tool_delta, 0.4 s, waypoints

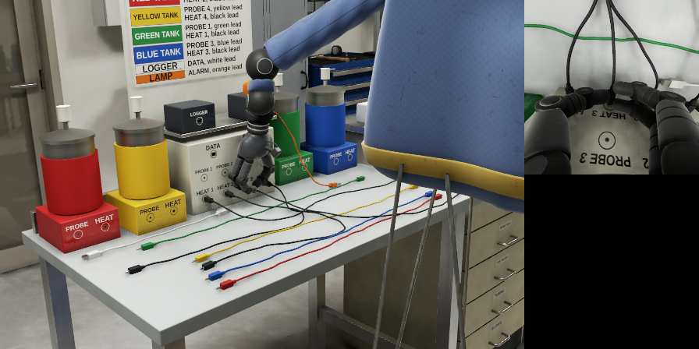R -46 532 1654, -12 98 16, -72 2 -69, 4, tips 0 -15 159, 15 11 160, -15 13 161. Base. Camera 575, -1 28 96, 100 3 0

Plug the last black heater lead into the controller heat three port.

R494500501500500500496t500515491i500489494m500487493
